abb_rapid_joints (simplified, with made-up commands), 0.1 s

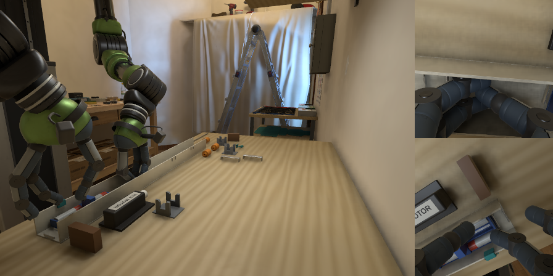R joints 17 -4 91 40 -83 95, 446 -258 73, 0 0 -100, -42 -91 0, 32, tips 0 -18 145, 12 49 147, -12 13 147. L joints -33 5 71 40 -58 107, 415 -66 16, 0 -1 -100, 2 -100 1, 0, tips 0 0 142, 12 -2 144, -12 1 144. Torso joints 826. Base. Camera 781 -494 246, -37 90 -22, 93 38 0
T_ROB_R: MoveAbsJ [16.6,-4.1,91.3,39.8,-82.6,94.9], v10, fine, tool0;
T_ROB_R: g_MoveTo 31.8;
T_ROB_R: Set_thumb [0.0,-17.7,145.4];
T_ROB_R: Set_index [11.5,49.1,146.9];
T_ROB_R: Set_middle [-11.5,13.1,146.7];
T_ROB_L: MoveAbsJ [-32.7,5.3,70.7,39.7,-57.8,107.2], v10, fine, tool0;
T_ROB_L: g_MoveTo 0.0;
T_ROB_L: Set_thumb [0.0,0.4,142.0];
T_ROB_L: Set_index [11.5,-1.8,143.7];
T_ROB_L: Set_middle [-11.5,0.7,143.7];
Set_torso [825.7];
Set_base [0.0,0.0,0.0];

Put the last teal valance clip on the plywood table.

T_ROB_R: MoveAbsJ [15.9,-9.5,96.9,38.4,-74.8,105.1], v300, fine, tool0;
T_ROB_R: g_MoveTo 31.2;
T_ROB_R: Set_index [11.5,49.6,147.0];
T_ROB_R: Set_middle [-11.5,13.0,146.7];
T_ROB_L: MoveAbsJ [-32.7,5.6,69.2,40.0,-56.9,106.5], v60, fine, tool0;
T_ROB_L: g_MoveTo 0.5;
T_ROB_L: Set_thumb [0.0,-17.8,130.2];
T_ROB_L: Set_index [11.5,11.5,136.7];
T_ROB_L: Set_middle [-11.5,15.6,135.8];
Set_base [-0.1,0.0,0.0];
